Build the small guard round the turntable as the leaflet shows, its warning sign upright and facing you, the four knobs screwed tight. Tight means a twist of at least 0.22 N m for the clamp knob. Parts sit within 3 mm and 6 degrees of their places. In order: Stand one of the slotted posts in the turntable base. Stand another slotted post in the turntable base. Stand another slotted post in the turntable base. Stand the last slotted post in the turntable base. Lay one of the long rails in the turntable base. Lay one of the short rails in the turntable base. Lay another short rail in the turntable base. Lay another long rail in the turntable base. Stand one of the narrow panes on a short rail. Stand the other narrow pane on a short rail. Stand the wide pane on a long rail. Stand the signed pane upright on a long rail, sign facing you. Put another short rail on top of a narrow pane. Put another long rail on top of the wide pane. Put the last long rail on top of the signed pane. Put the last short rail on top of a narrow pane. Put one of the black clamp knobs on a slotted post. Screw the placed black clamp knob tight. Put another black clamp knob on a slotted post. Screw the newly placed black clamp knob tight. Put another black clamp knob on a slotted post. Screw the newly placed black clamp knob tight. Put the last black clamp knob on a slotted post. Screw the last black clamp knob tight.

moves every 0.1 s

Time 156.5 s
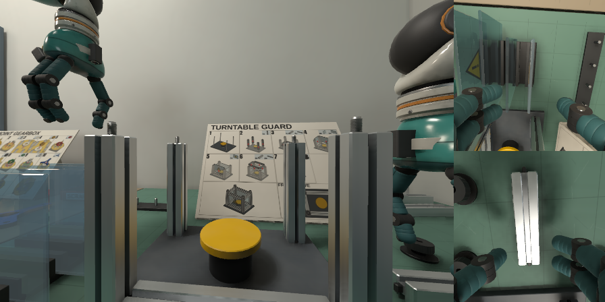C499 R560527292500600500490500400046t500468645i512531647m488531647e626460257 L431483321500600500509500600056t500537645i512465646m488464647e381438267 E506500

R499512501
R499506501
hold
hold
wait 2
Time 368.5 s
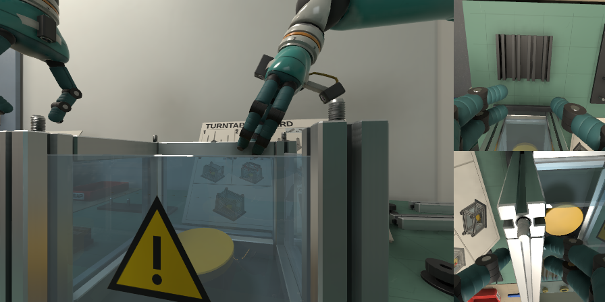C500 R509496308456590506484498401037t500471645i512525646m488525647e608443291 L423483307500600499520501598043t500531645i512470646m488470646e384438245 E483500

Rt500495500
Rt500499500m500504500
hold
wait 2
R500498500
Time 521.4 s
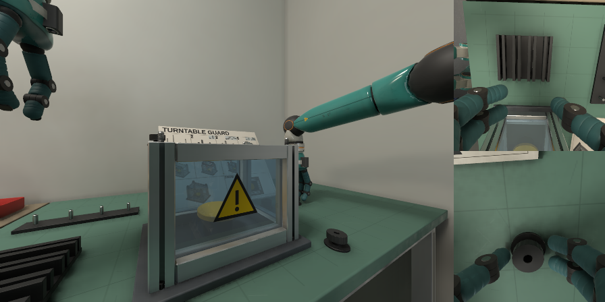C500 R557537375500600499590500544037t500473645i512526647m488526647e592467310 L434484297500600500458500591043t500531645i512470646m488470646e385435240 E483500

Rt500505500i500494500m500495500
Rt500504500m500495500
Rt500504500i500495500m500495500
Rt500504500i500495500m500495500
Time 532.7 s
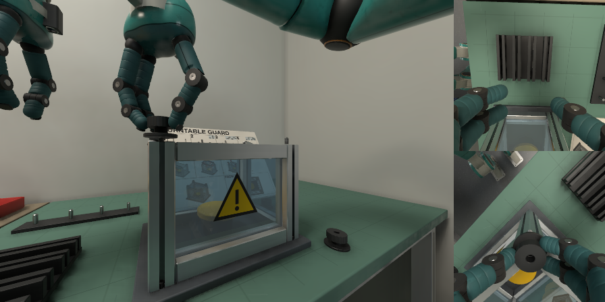C501 R482490297500600501404500527023t500479645i512518646m488519646e554444313 L436485297500600500458500591043t500531645i512470646m488470646e388436241 E483500

R500502500
R500502501
R500503501
R500500500
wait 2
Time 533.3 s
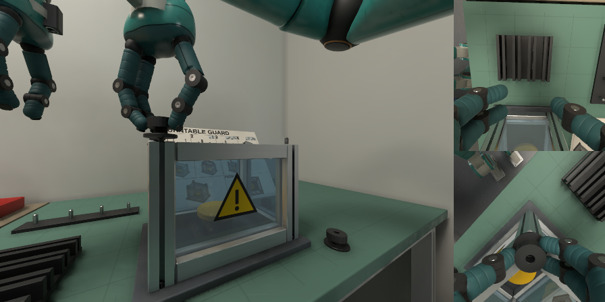C501 R482490298500600501404500527023t500479645i512518646m488519646e554444313 L436485297500600500458500591043t500531645i512470646m488470646e388436241 E483500

hold
hold
hold
R500500501500504500500
R500500501500513500500
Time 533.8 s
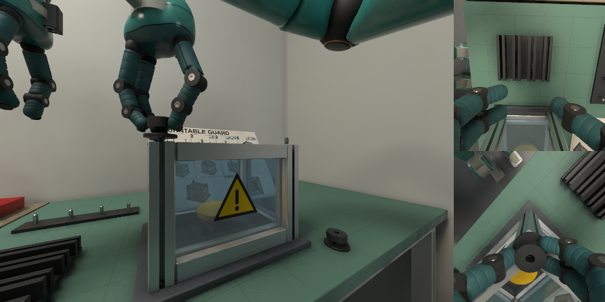C501 R482490298500600501405500532023t500479645i512518646m488519646e554444313 L436485297500600500458500591043t500531645i512470646m488470646e388436241 E483500

R500501501500524500500
R500501501500535500500
R500501501500541500500
R500501501500543500500
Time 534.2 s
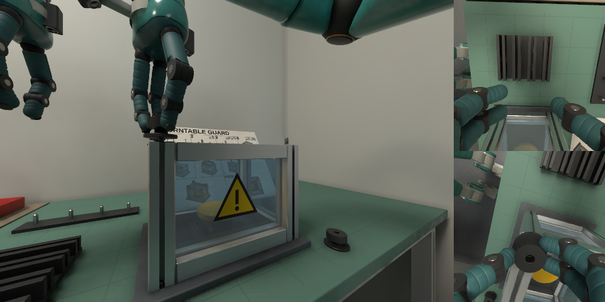C501 R482490298501600500435500576023t500479645i512518646m488519646e555442312 L436485297500600500458500591043t500531645i512470646m488470646e388436241 E483500

R500500501500543501500
R500501501500543501500
R500501501500544500500
R501500501500544500500
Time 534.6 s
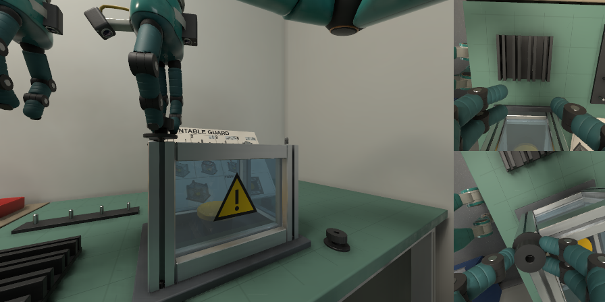C501 R482490298500600500486500599023t500479645i512518646m488519646e555439311 L436485297500600500458500591043t500531645i512470646m488470646e388436241 E483500

R501500501500543500500
R501501501500543500500
R501501500500544500500
R501500500500544500500t500513496m500492498
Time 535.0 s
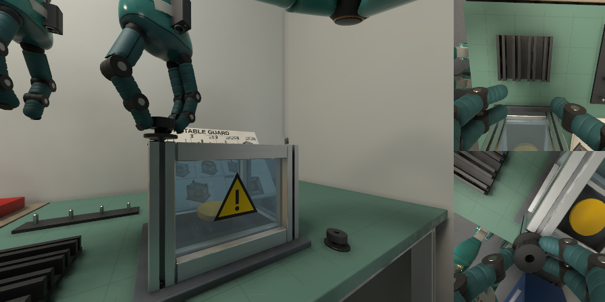C501 R482490298500600500557500582023t500479645i512518646m488519646e556435309 L436485297500600500458500591043t500531645i512470646m488470646e388436241 E483500

R501501500500543500500
R501501500500543500500
R501500500500543500500
R501501500500543500500
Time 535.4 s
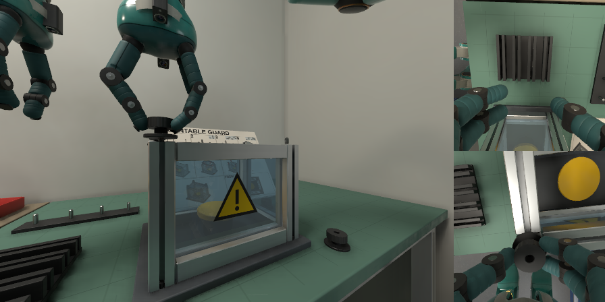C501 R482490298500600500595500531023t500478645i512518646m488519646e556432307 L436485297500600500458500591043t500531645i512470646m488470646e388436241 E483500

R501501500500543500500
R501500500500544500500
R501500500500544500500
R501501499500543500500
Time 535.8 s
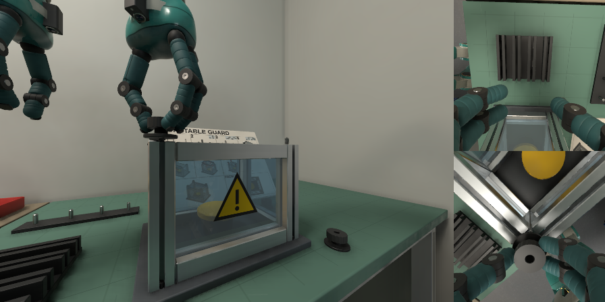C501 R482490298500600500594500467023t500478645i512518646m488519646e557428305 L436485297500600500458500591043t500531645i512470646m488470646e388436241 E483500

R501501499500543500500
R500500499500543500500
R500500499500543500500
R500501499500543500500
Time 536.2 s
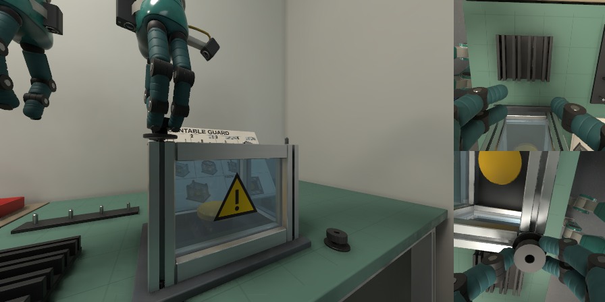C501 R482491298500600500555500416023t500478645i512518646m488519646e556424302 L436485297500600500458500591043t500531645i512470646m488470646e388436241 E483500

R500501499500543500500
R500500499500544500500
R500500500500544500500
R500501500500543500500
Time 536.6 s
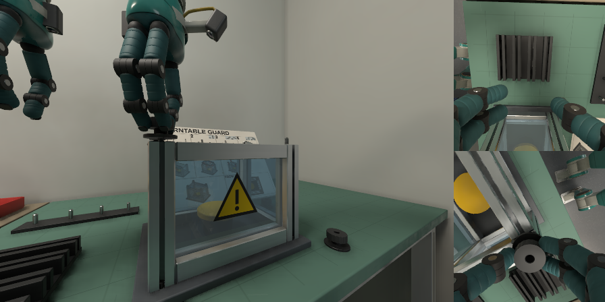C501 R482491298500600500492500400023t500478645i512518646m488519646e556420299 L436485297500600500458500591043t500531645i512470646m488470646e388436241 E483500

R500500500501543500500
R500500500500543500500
R500501500500543500500
R500501500500542500500
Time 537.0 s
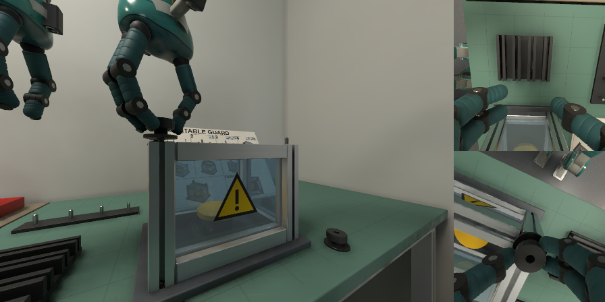C501 R482491298501600500433501425023t500479645i512518646m488519647e555415295 L436485297500600500458500591043t500531645i512470646m488470646e388436241 E483500

R500500500500536500500
R499500500500527500500
R500500500501515500500
hold
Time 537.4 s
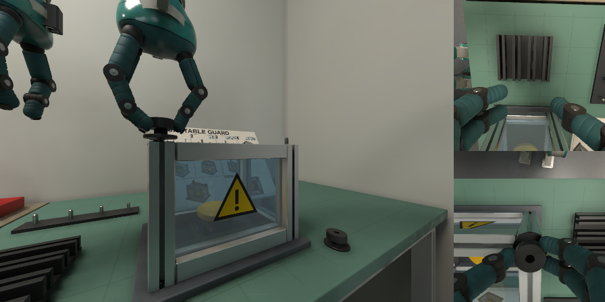C501 R482491298501600501412501452023t500479645i512518646m488519647e554412291 L436485297500600500458500591043t500531645i512470646m488470646e388436241 E483500

hold
Rt500511496i500493498m500493498
Rt500504499i500497499m500497499
Rt500499500i500501500m500501500
Rt500498500i500502500m500502500
Rt500497500i500503500m500503500
Rt500496500i500504500m500504500
Rt500495500i500508500m500506500
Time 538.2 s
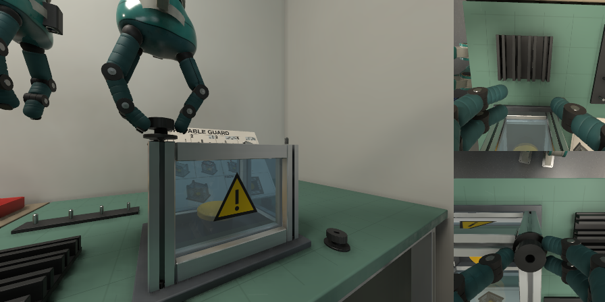C501 R482491298501600501413501451029t500476646i512521647m488522647e554412291 L436485297500600500458500591043t500531645i512470646m488470646e388436241 E483500

Rt500497500i500506500
hold
Ri500501500
hold
R499501500
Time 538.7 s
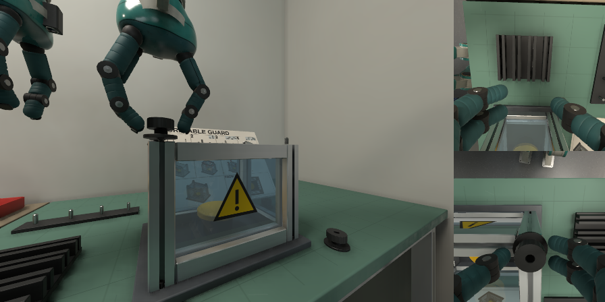C501 R482491298501600501413501451038t500472646i512527647m488527647e554412291 L436485297500600500458500591043t500531645i512470646m488470646e388436241 E483500

R499501500500499500500
R500501500500491500500
R500500500499479500500
R501500500499466500500e506517517
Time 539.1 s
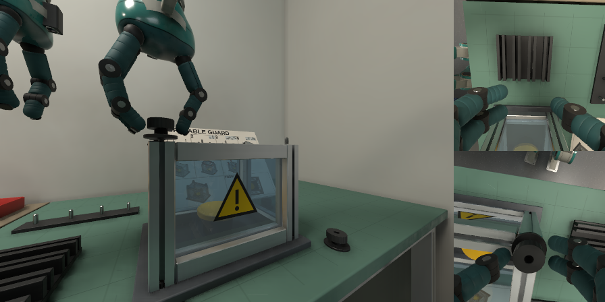C501 R482491297501600500426501433038t500472646i512527647m488527647e554414293 L436485297500600500458500591043t500531645i512470646m488470646e388436241 E483500

R501500501500455500500
R500501501500450500500
R500500500500450500500
R500500499500450500500
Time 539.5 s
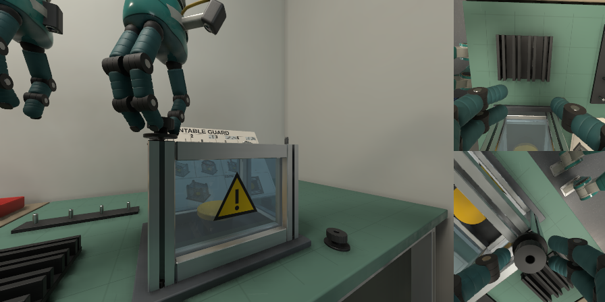C501 R482491298500600501490501401038t500472646i512527647m488527647e556421300 L436485297500600500458500591043t500531645i512470646m488470646e388436241 E483500

R500500499500449500500
R500500500500449499500
R500500500500449499500e500511508
R500500500500449500500e500510507
